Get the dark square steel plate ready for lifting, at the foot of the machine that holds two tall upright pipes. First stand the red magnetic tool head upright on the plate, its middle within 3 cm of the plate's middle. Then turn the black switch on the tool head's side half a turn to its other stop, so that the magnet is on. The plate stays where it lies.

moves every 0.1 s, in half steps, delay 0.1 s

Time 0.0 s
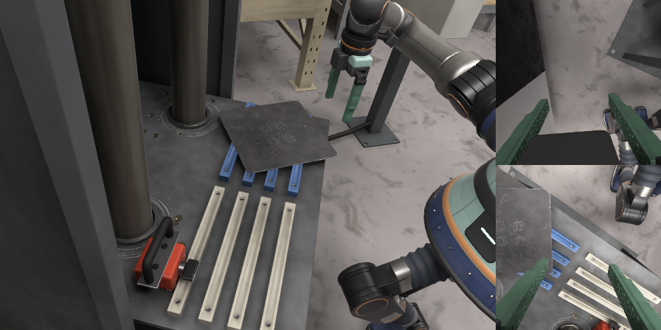C544 R562627435500600501527501404080e602599485 L558635244500600499471501596080e626592236

hold
R499512510
R496532526501498503500
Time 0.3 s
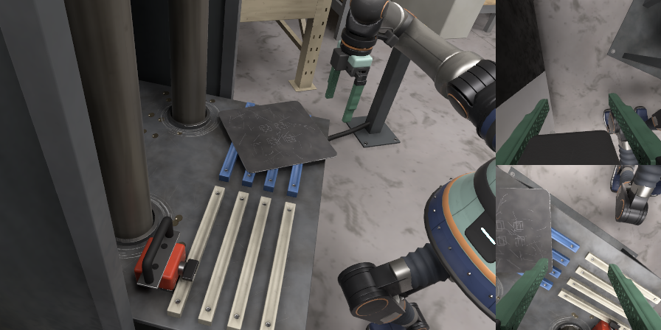C544 R562628435500600501528501404080e602599485 L558635244500600499471501596080e626592236

R491552539504490508500
R485562546508480515500
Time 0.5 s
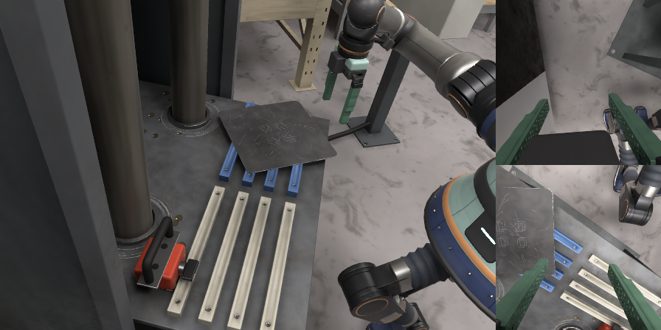C544 R561634440498600502530502405080e607605486 L557635244500600499471501596080e626592236

R481560544511474518500
R480550536510472520500
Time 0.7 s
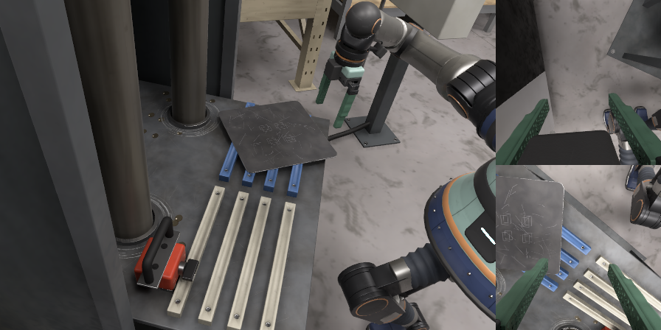C544 R560639443492600504537506407080e610608486 L557635244500600499471501596080e626592236

R479540527508470520500
R480534521508468520500
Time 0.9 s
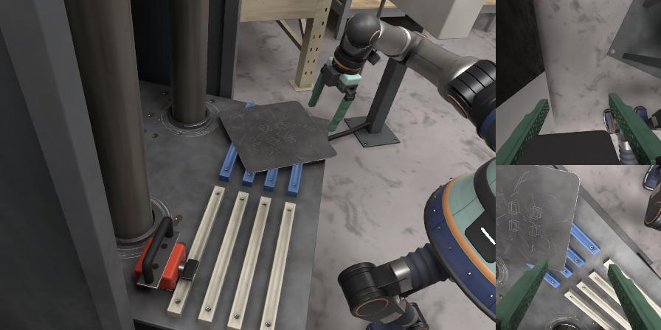C544 R557645447483598506548514414080e618615486 L557635244500600499471501596080e626592236

R480528517509466518500e547522497
R479526514507466517500
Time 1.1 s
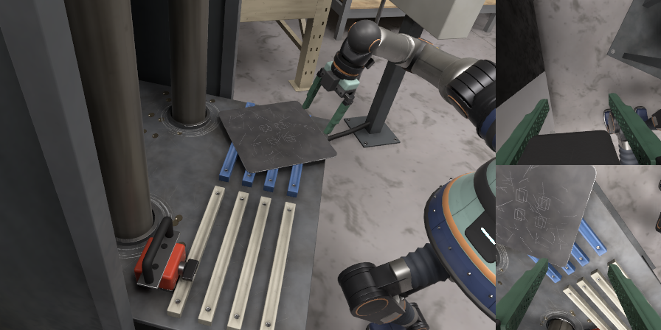C544 R555648449475597506558520421080e623618485 L557635244500600499471501596080e626592236

R478524510506468519500
R478522503505468518500
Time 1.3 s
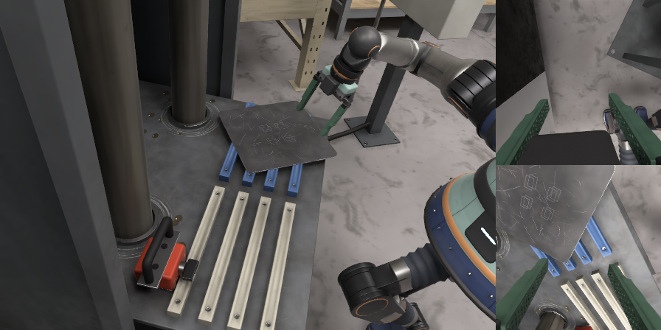C544 R552651450468595505565526429080e628620484 L557635244500600499471501596080e626592236

R479520501505468518500e534540480
R477520501504468520500e535544476
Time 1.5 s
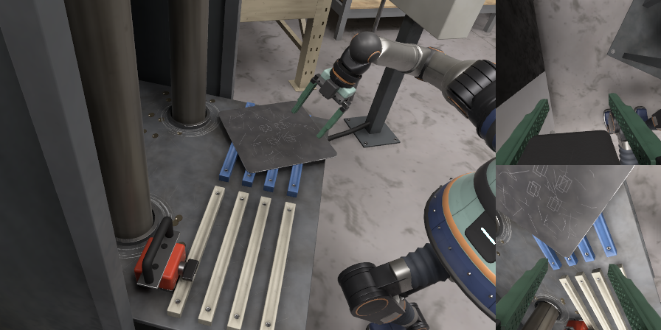C544 R550653450462592502572531438080e631624482 L557635244500600499472501596080e626592236

R473518498506468521500e534534480
R470516494506470521500e530518487
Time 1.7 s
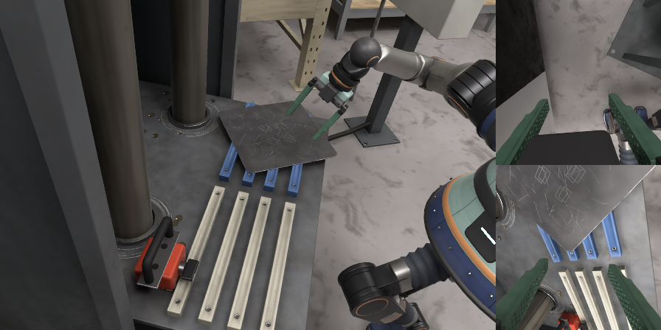C544 R548655450455589499576538447080e635627480 L557635244500600499472501596080e626592236

R465514491505470525500e528518484
R465514486504472527500
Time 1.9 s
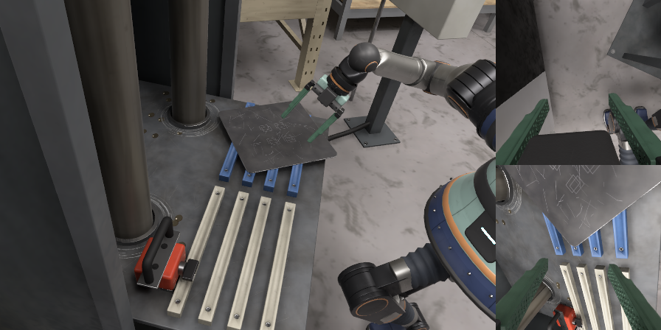C544 R544657449447585495578546457080e638629479 L557635244500600499472501596080e626592236

R458512480505476529500
R452512474505480531500
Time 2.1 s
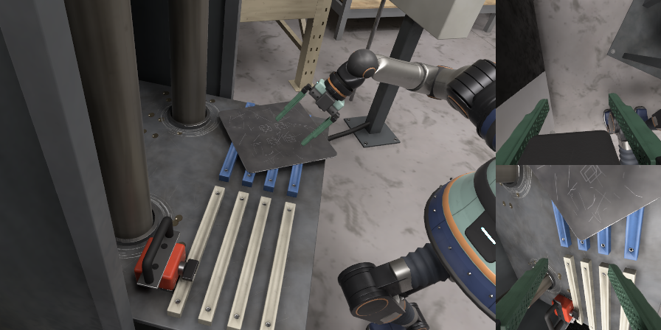C544 R540658447439579491576554465080e640631477 L557635244500600499472501596080e626592236

R446510465508486534500
R443504456510492535500
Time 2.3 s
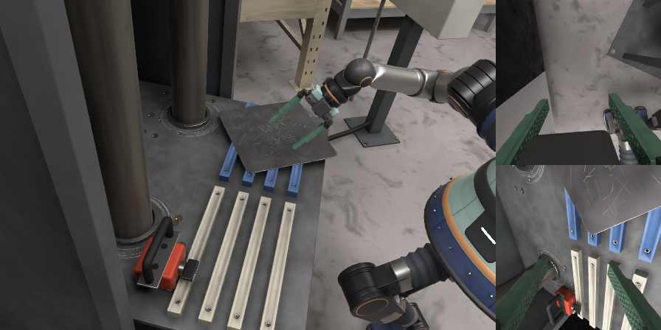C544 R534660444431571489571564471080e640634475 L557635244500600499471501596080e626592236

R440500446509494537500
R440498440512494535500
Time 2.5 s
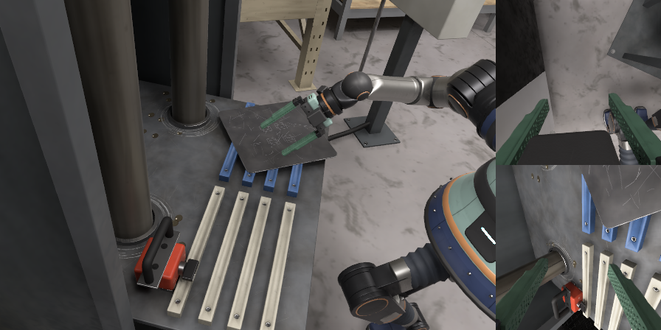C544 R528660438422562490562574475080e637638473 L557635244500600499471501596080e626592236

R442498433514492534500
R444498427515486532500
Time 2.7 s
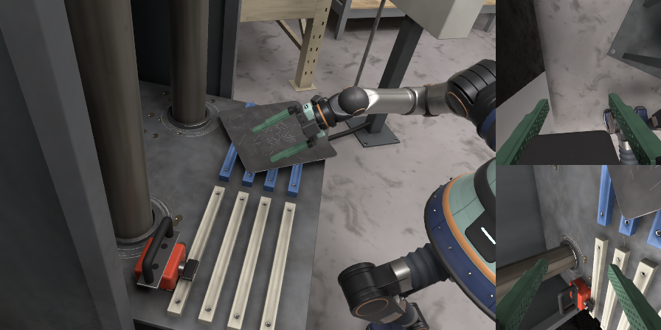C544 R521660431415552491553583481080e633644470 L557635244500600499471501596080e626592236

R444500421511486525500
R442502414505488516500e434554451
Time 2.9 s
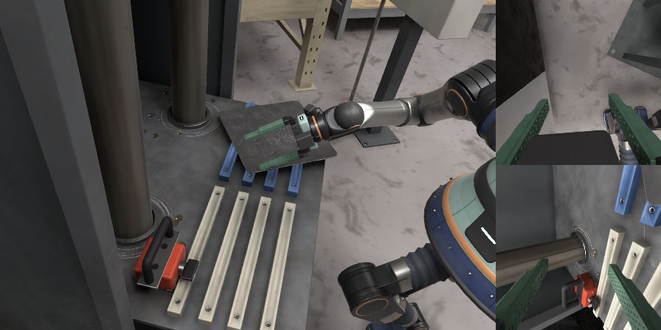C544 R515660422411544488545588488080e628649466 L558635244500600499471501596080e626592236

R441502409502494507500e423556439
R444504408501498503500e418548429
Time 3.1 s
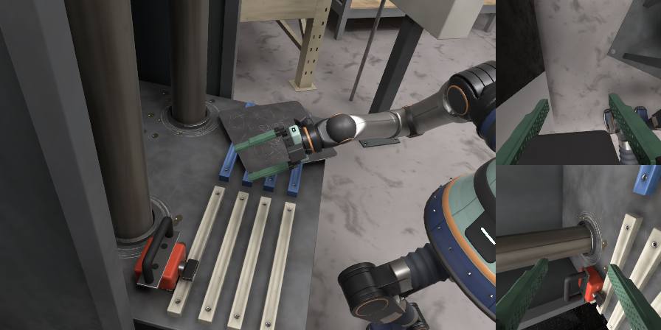C544 R511660415410541486543590489080e624652463 L557635244500600499471501596080e626592236

R445504406e421540421
R445504406e424534416
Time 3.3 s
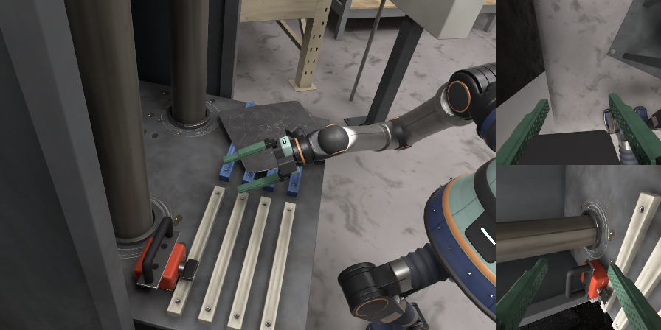C544 R503661402410541486542590490080e611660451 L557635244500600499471501596080e626592236

R446502409e431524416
R448504409e437514416
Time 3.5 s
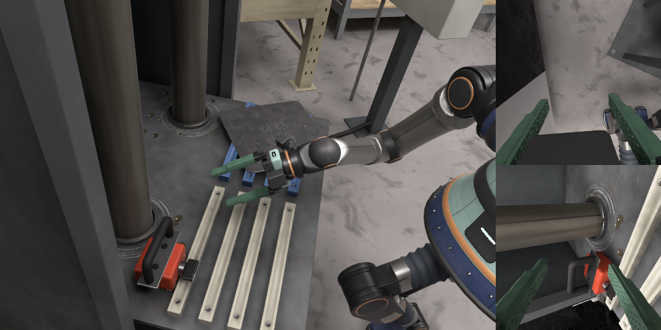C544 R497661392410541486542590490080e604663441 L557635244500600499471501596080e626592236

R448508409e443508416
R447510411
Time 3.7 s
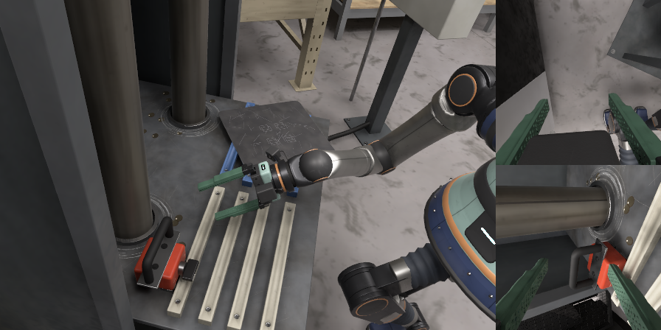C544 R491662382410541486542590490080e597663432 L557635244500600499471501596080e626592236

R449512424
R456514448
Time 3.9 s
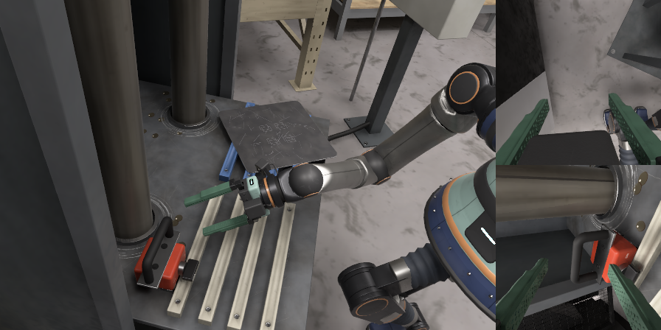C544 R486663373410541486542590490080e592663424 L557635244500600499472501596080e626592236

R471512472
hold
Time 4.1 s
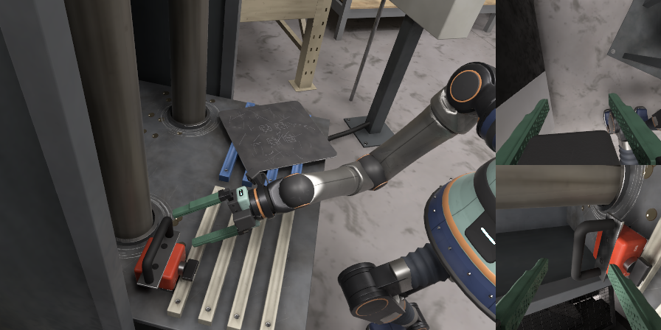C544 R482664370410541486542590490080e590662420 L557635244500600499472501596080e626592236

hold
hold
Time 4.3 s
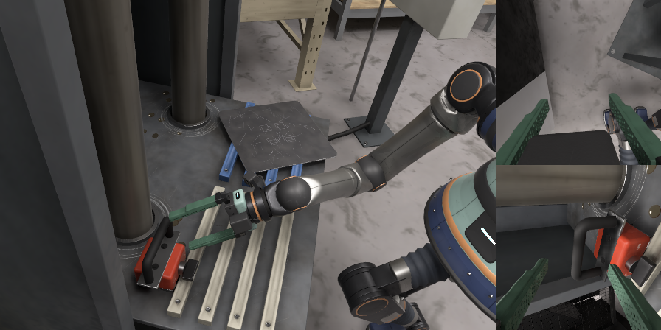C544 R482664369410541486542590490080e589662420 L557635244500600499472501596080e626592236

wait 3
R499500502
hold
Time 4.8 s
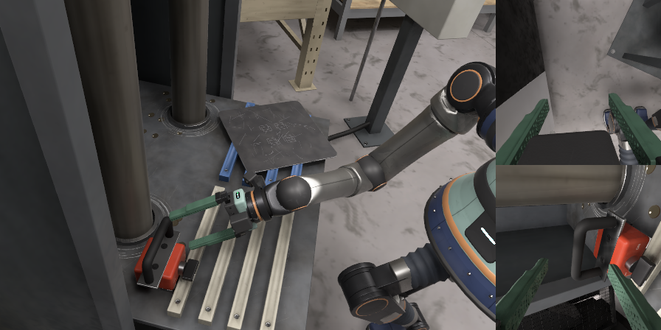C544 R482664370410541486542590490080e589662420 L557635244500600499471501596080e626592236

R499500502
hold
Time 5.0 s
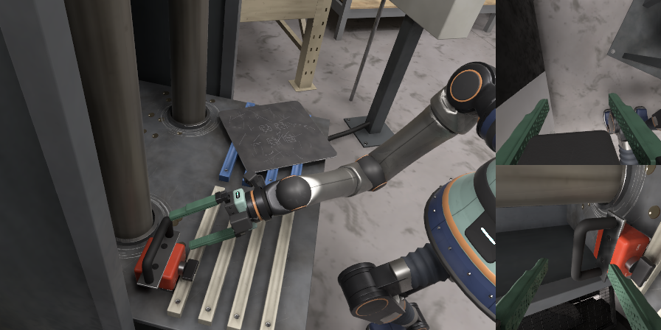C544 R482664370410541486542590490080e589662420 L557635244500600499471501596080e626592236

hold
R487506496500500500466
R471514493
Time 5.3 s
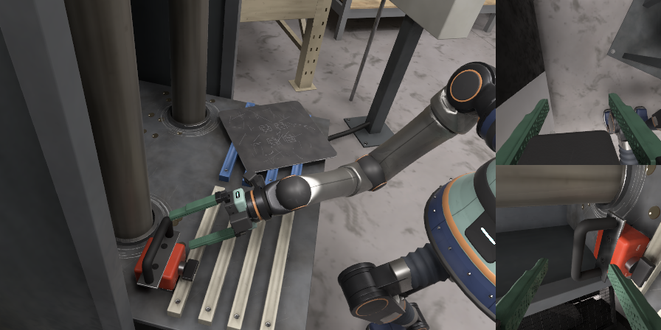C544 R482664370410541486542590490080e589662420 L557635244500600499471501596080e626592236

R458520488499500502500
R451524488
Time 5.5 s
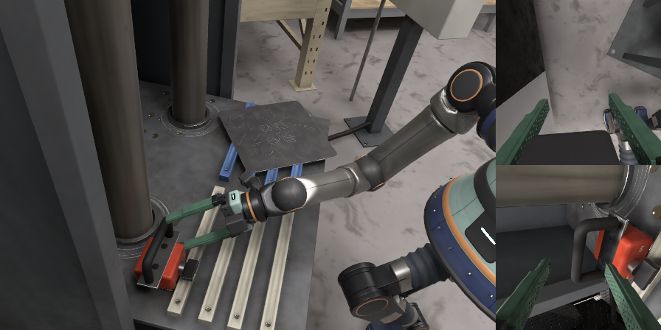C544 R478666369410541486542590490063e586661418 L557635244500600499471501596080e626592236

R451522490
R458520493
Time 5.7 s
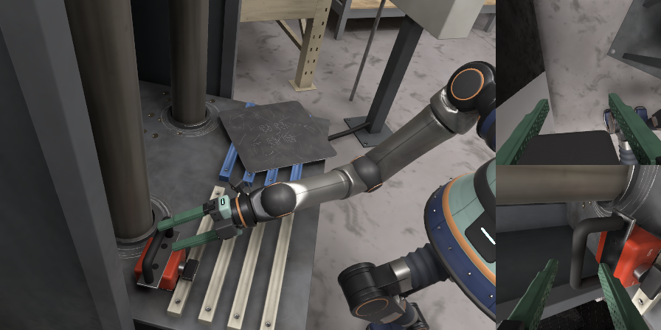C544 R474668368410540486542590490049e585660416 L557635244500600499472501596080e626592236

R466516493
R474512496502500501460
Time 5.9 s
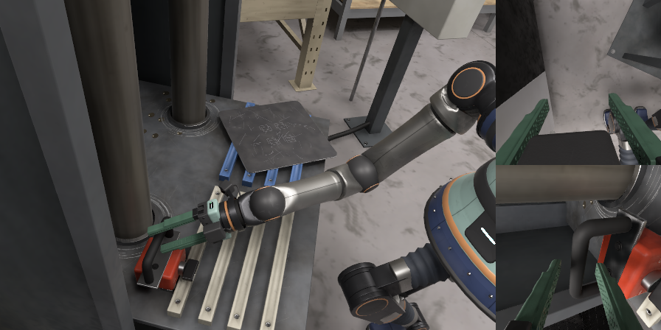C544 R469671367410540486542590490046e582658414 L557635244500600499472501596080e626592236

R484506499502500501460
R492504499500500500460
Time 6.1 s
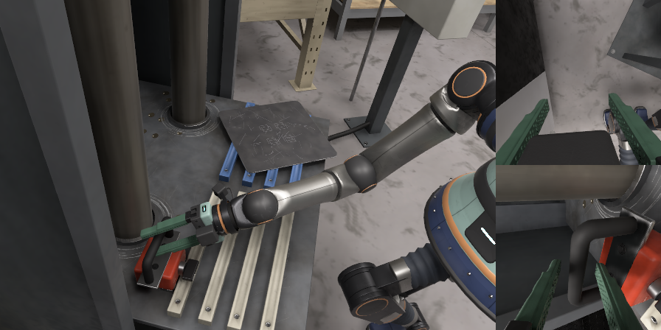C544 R465672366409540486541590490039e579656413 L557635244500600499472501596080e626592236

R496502499500500500465
hold
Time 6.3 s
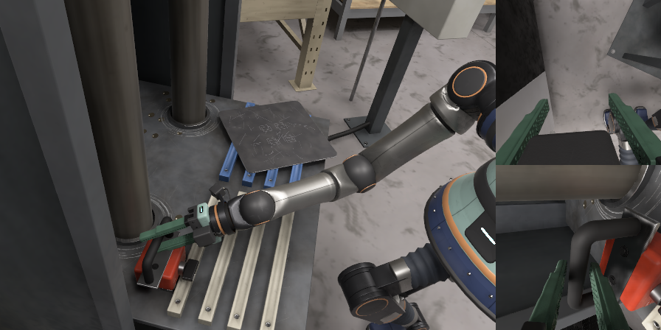C544 R465672366409540486541590490025e579656412 L557635244500600499472501596080e626592236

hold
R500498500
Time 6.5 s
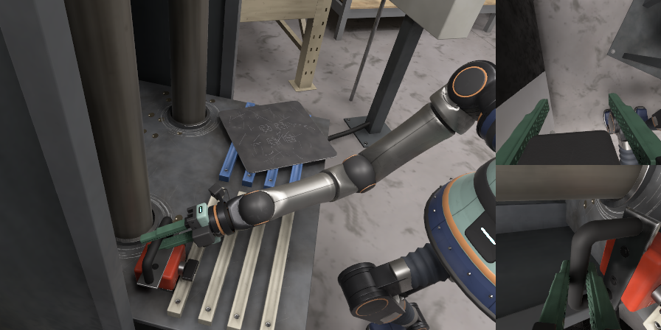C544 R465672366409540486541591490019e579656412 L557635244500600499471501596080e626592236

R500488500500500500500
R501474498
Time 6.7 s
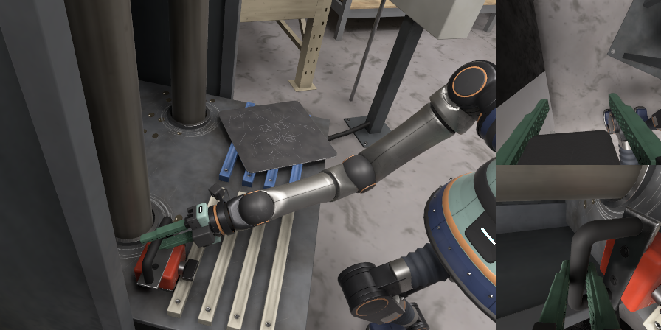C544 R465672366409540486541590490019e579656412 L557635244500600499471501596080e626592236

R501450498
R497426495
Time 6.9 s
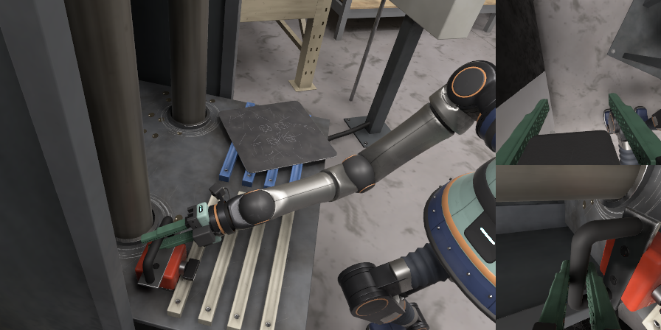C544 R465670366410541487543590490019e578656413 L557635244500600499471501596080e626592236

R499426496
R501446498
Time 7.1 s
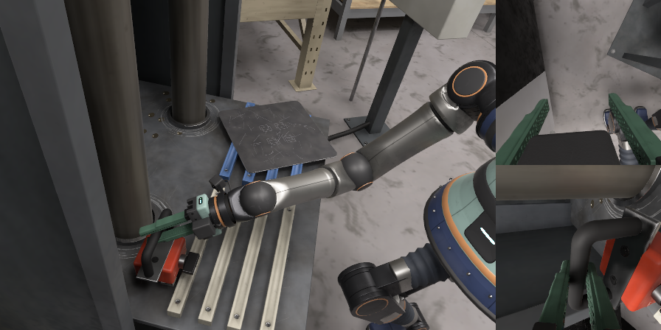C544 R465663366410541486542590490018e577654413 L557635244500600499471501596080e626592236

R500466500
hold
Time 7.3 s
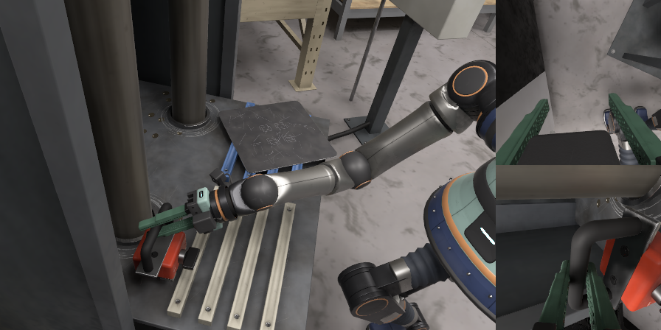C544 R465659366409540486542590490018e576654413 L557635244500600499472501596080e626592236

hold
hold
hold
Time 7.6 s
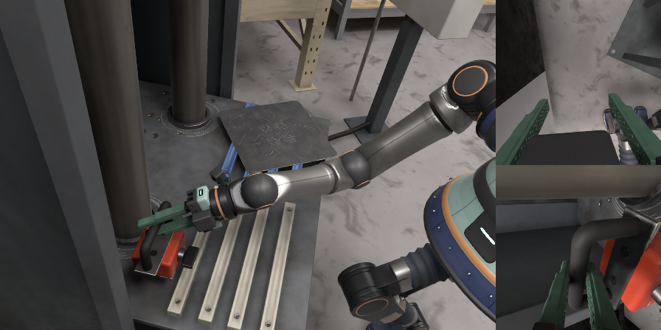C544 R465659366409540486541590490018e576654413 L557635244500600499472501596080e626592236

R503492499
R503490497
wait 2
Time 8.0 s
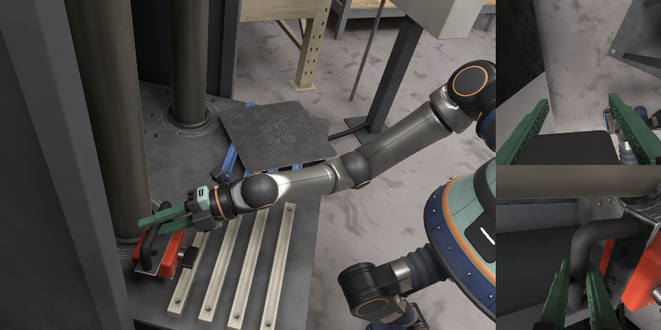C544 R465659366409540486541590490018e576654413 L557635244500600499472501596080e626592236

hold
R518490516
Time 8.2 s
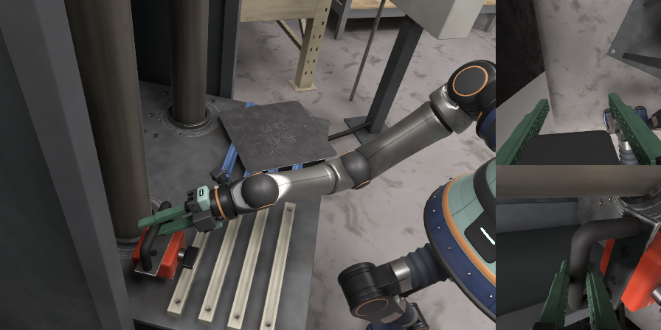C544 R465659365409540486541591490018e576654413 L557635244500600499472501596080e626592236

R535488535
R551490555500504500500
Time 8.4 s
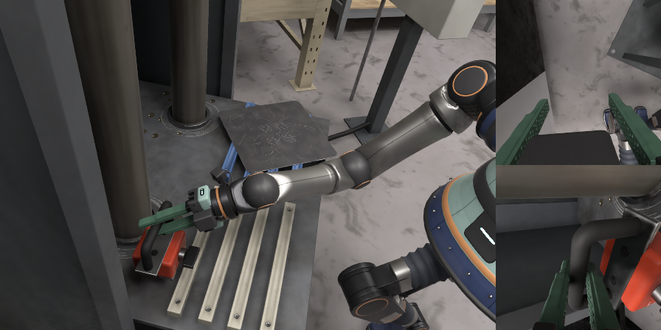C544 R467659368409540486542590490018e578655417 L557635244500600499472501596080e626592236

R564490569500508500500
R569490584500514500500
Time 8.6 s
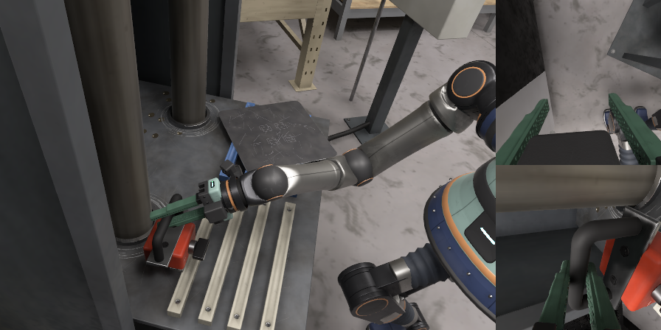C544 R473658374409540488542590489019e583658422 L557635244500600499471501596080e626592236

R569490592499518502500e565528545
R568490600501524503500
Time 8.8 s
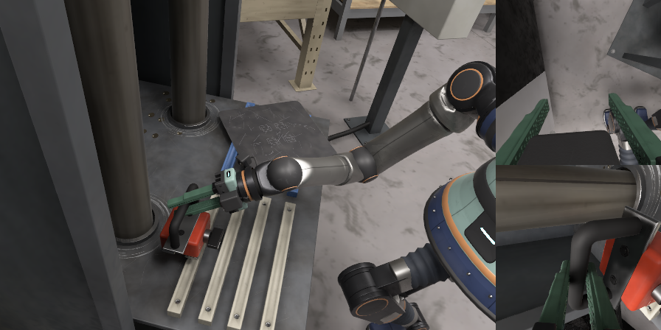C544 R480657383409541492541590487019e590661428 L557635244500600499471501596080e626592236

R563490603501526503500
R561490602501528503500
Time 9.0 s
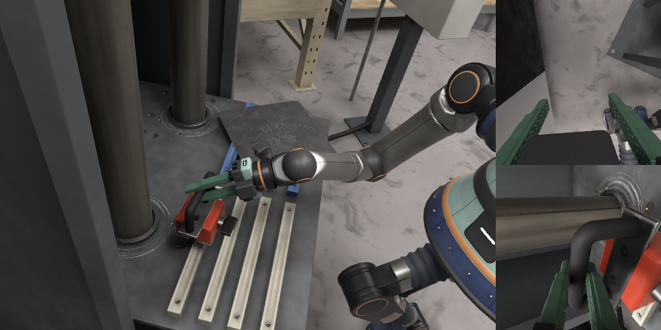C544 R486657391409541498540590485018e594663429 L557635244500600499471501596080e626592236

R559494603499530502500
R559494603500530500500
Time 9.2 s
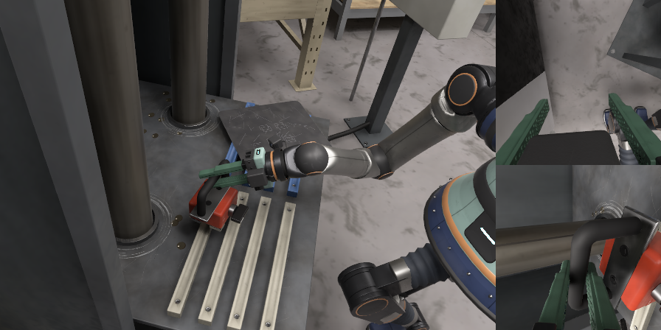C544 R494657404409540510537591480018e603665435 L557635244500600499472501596080e626592236

R557492603502530501500
R558494605502530501500
